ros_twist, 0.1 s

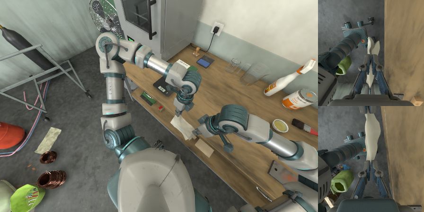R 292 -3 1079, -7 17 -98, 97 -20 -11, 3. L 316 120 1074, -11 -5 -99, 98 -20 -10, 4. Base. Camera 81 51 1589, 34 30 -89, 66 -75 0

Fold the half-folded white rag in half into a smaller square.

right_twist: {linear: {x: 0.000, y: -0.006, z: 0.000}, angular: {x: 0.00, y: 0.00, z: 0.00}}
right_gripper: {position: 0.000}
left_twist: {linear: {x: 0.000, y: -0.006, z: 0.001}, angular: {x: 0.00, y: 0.00, z: 0.00}}
left_gripper: {position: 0.000}
cmd_vel: {linear: {x: 0.042, y: -0.152}, angular: {z: 0.55}}
